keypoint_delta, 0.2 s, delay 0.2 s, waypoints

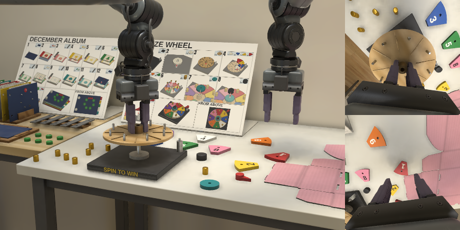R 276 310 1192, 0 100 0, 93 0 -37, 61. L -89 325 1162, 0 100 0, 93 0 37, 23. Base. Camera 421, 0 24 97, 100 1 0

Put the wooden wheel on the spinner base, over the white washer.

R500500500501500499501500499 L500500501478500492521500510 B501500500
